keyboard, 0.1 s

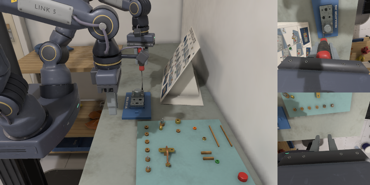R -80 303 487, 0 100 0, -1 0 -100, 24. L 1 316 880, 0 100 0, -97 0 24, 30. Base. Camera 1350, -2 47 88, 100 4 0

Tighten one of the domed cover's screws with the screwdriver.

L> e12 x29
